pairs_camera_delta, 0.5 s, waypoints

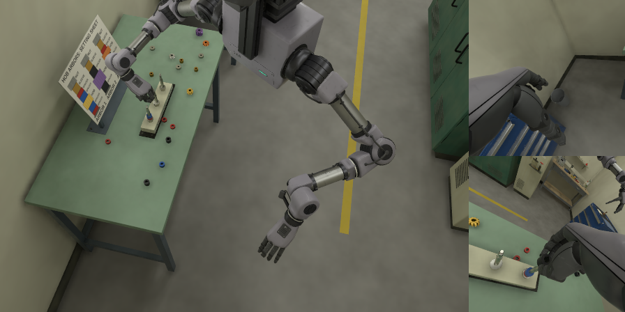R -406 -270 1838, -5 50 87, 91 39 -17, 18, tips 15 31 124, 22 64 125, 5 64 125, -12 42 56, -28 40 51. L 138 299 1415, -3 50 87, 69 -62 38, 96, tips 15 12 123, 26 -105 124, 5 -106 125, -16 -106 122, -40 -102 103. Base. Camera 1677, 3 -50 -87

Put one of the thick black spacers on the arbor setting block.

R: position x=+21 y=-71 z=+39 rotation rx=+1.0 ry=-13.0 rz=-24.6 grip=-15 thumb thumb_x=+2 thumb_y=+15 thumb_z=-4 index index_x=-1 index_y=-8 index_z=-2 middle middle_x=+0 middle_y=-7 middle_z=-3 ring ring_x=+0 ring_y=+0 ring_z=+0 little little_x=+0 little_y=+0 little_z=+0 | L: position x=+0 y=+0 z=+0 rotation rx=-0.1 ry=+0.0 rz=-0.1 | base forward=+0 left=+0 turn_left=+0.0
